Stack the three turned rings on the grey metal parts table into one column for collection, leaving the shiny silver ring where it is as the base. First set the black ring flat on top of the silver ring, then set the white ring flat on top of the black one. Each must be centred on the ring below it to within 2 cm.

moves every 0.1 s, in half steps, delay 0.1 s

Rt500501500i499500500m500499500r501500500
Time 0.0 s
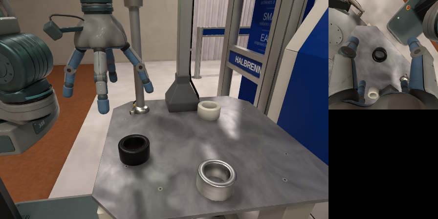C527 R468542356500600500487500599160t500407658i593500658m500593658r407500658e397463360

R502504500t500504501i494500502m500494502r506500502
R505512503t500516505i475500507m500475507r525500507
R515526507t500504500i496500500m500496500r504500500
R522540511t500502499i500500498m500500498r500500498
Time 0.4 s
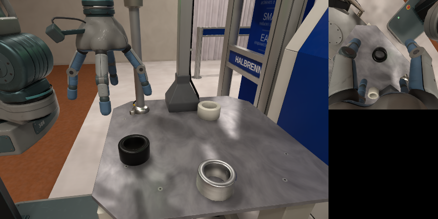C527 R469544357500600500487500599147t500416660i581500661m500581661r419500661e398462360

R530554515t500503496i501500495m500501495r499500495
R533564516t500501500i499500500m500500499r501500500
R531572515t500513502i480500503m500480503r520500503
R526576512t500505499i496500499m500496499r504500499
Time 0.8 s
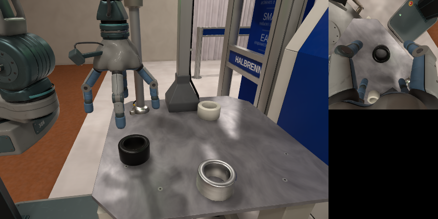C527 R475556360499600500487500599145t500417658i582500659m500582658r418500659e408460361

R517574508t500508499i494500498m500493499r506500498
R509566504t500505498i498500497m500497497r502500497
R502550500t500506500i492500500m500492500r508500500
R500532500t500520500i472500499m500472499r528500499
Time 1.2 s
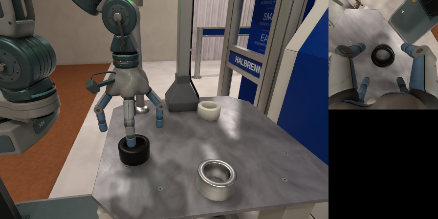C527 R478570361499600500487500599125t500427658i572500658m500572658r428500658e422460362

R500516500t500506500i492500500m500492500r508500500
Rt500497500i505500499m500505499r495500499
hold
R500500500
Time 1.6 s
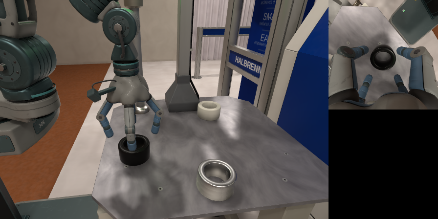C527 R478573361500600500487500599111t500433658i564500658m500563658r436500658e425460362

hold
R500502500
R500506500
R500512500
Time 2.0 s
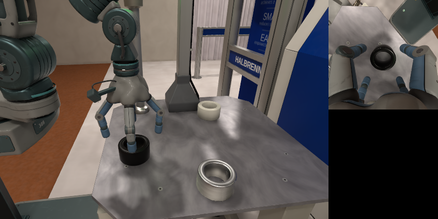C527 R478574361500600500487500599121t500430658i570500658m500570658r430500658e425460362

R500522500
R500532500
R502540500
R502542500
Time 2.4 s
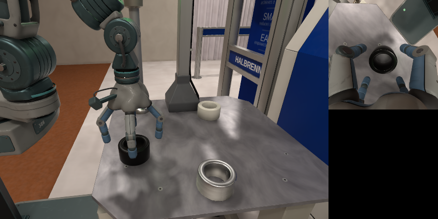C527 R478580361500600500487500599121t500430658i570500658m500570658r430500658e431461362

R500540500
R500536500
R500526500
R500516500
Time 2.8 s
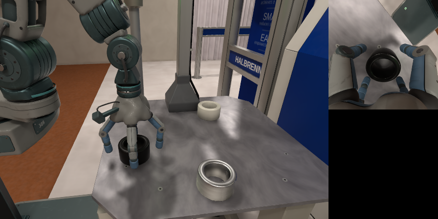C527 R479587361500600500487500599121t500430658i570500658m500570658r430500658e437462362

hold
hold
R500500500i499500500m500499500r501500500
Rt500510500i488500500m500488500r512500500
hold
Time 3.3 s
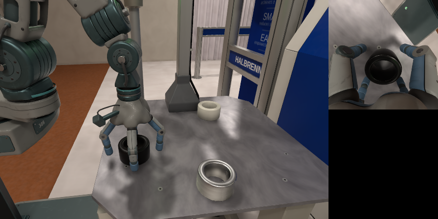C527 R478589361500600500487500599121t500430658i570500658m500570658r430500658e439463362

Rt500510500i489500500m500488500r511500500
Rt500511500i488500500m500488500r512500500
Rt500511500i488500500m500488500r512500500
Rt500512500i488500500m500488500r512500500
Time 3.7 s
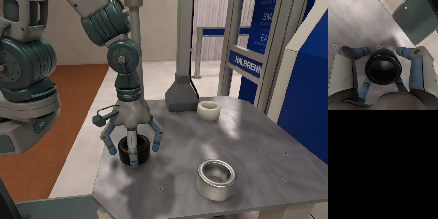C527 R478589361500600500487500599096t500442658i557500658m500557658r443500658e439463362

Rt500503499i495500499m500494499r505500499
Rt500515496i475500494m500475494r524500494
Rt500528491i457500484m500457484r543500484
Rt500534488i450500478m500449477r550500478
hold
Rt500532489
hold
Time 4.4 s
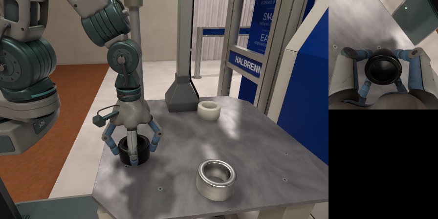C527 R478589361500600500487500599082t500450657i550500657m500550657r450500657e439463362

hold
R500494500
R500488500
R500478500
R498468500
R500458500
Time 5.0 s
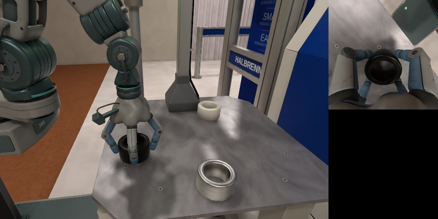C527 R478587361500600500487500599082t500450657i550500657m500550657r450500657e437462362

R502450500
R507440495
R514436491
R531440482
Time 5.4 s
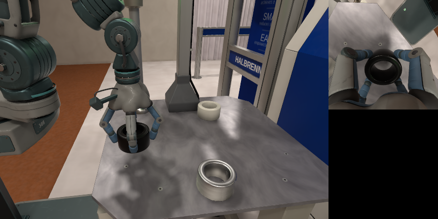C527 R479577361500600500487500599082t500450657i550500657m500550657r450500657e428460362

R547448473
R565464465
R575480459
R581492456
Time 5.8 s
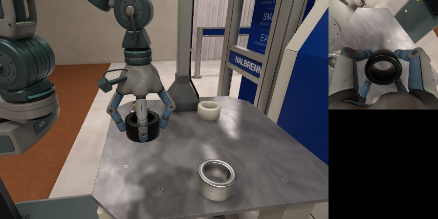C527 R488566356500600500487500599082t500450657i550500657m500550657r450500657e428460360

R582496454
R579498456
R578498460
R576500459
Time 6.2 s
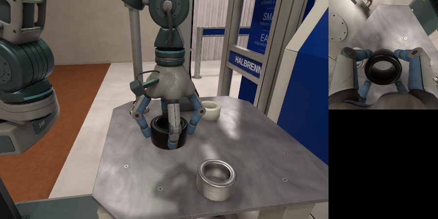C527 R507565346499600500487500599082t500450657i550500657m500550657r450500657e446466355

R572500461
R567504464
R561506466
R554512471
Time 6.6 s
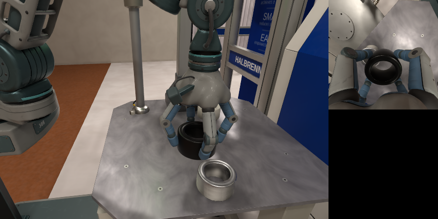C527 R522565338499600500487500599082t500450657i550500657m500550657r450500657e458474351

R544516475
R528524486
R516526493
R507520497
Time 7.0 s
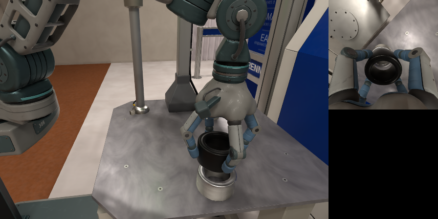C527 R530570333499600500487500599082t500450657i550500657m500550657r450500657e464481348

R502512500
hold
hold
R500498500
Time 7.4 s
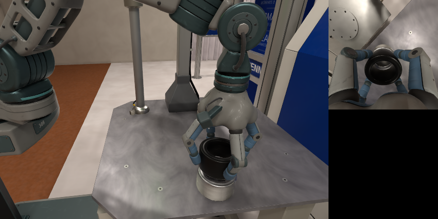C527 R530572333500600500487500599082t500450657i550500657m500550657r450500657e465481348

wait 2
R500502500
R502504500
R502510500t500531490i451501478r549501478
R500512500i451501478r549501478
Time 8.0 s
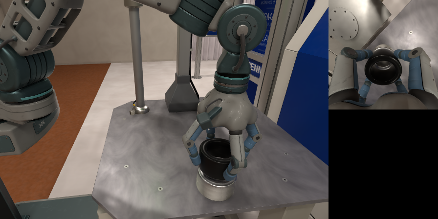C527 R531573333500600500487500599082t500450657i550500657m500550657r450500657e465482348

R498516502i451501478r549501478
R500514502i451501478r549501478
R502510500i451501478r549501478
R500506500i451501478r549501478
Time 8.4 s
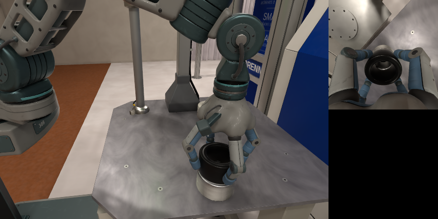C527 R531576333500600500487500599082t500450657i550500657m500550657r450500657e466482348

Ri451502478r549502478
Ri451502478r549502478
R500500500i451502478r549502478
Ri451502478r549502478
Ri451502478r549502478
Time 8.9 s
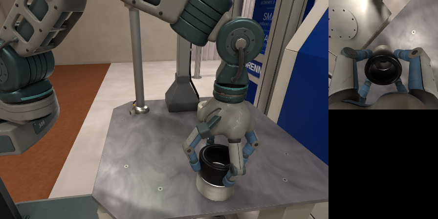C527 R531577333500600500487500599082t500450657i550500657m500550657r450500657e466483348

Rt500516497i473501493m500473493r527501493
Rt500499500i501500500m500500501r500500501
Rt500498500i502500500m500502500r498500500
Rt500496500i504500500m500504500r496500500
Rt500490500i510500500m500510499r490500499
Rt500481500i519500500m500519499r481500499
Rt500486501i515500500m500515500r485500500
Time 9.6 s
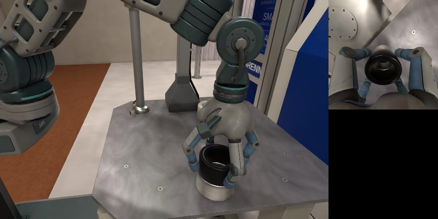C527 R531577333500600500487500599092t500444657i555500657m500555658r445500658e466483348

Rt500493500i508500500m500508500r491500500
Rr498500500
Rt500501500
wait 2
R500498500
R500492500
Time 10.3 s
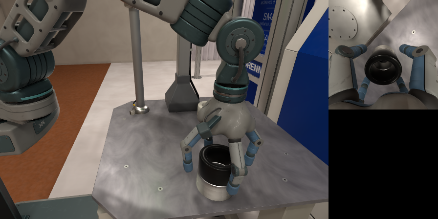C527 R531577333500600500487500599118t500431657i569500658m500569657r431500657e466483348

R500484500
R500478500
R502470500
R502464500
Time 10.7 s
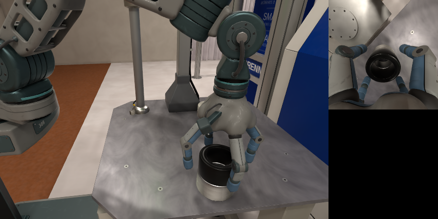C527 R531574333500600500487500599118t500431657i569500658m500569657r431500657e466482348

R500456502
R498450508
R503450523
R508456539
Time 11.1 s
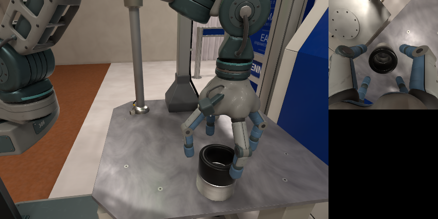C527 R531566334500600500487500599118t500431657i569500658m500569657r431500657e463479349

R510472556
R512488566
R514500577500502500500
R513506581500504500500
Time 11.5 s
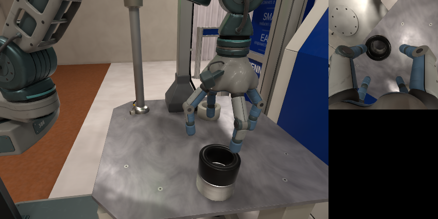C527 R533559344500600500487500599118t500431657i569500658m500569657r431500657e463478355

R512508585500506500500
R512508587500506500500
R513508589500508500500
R515508591500508500500
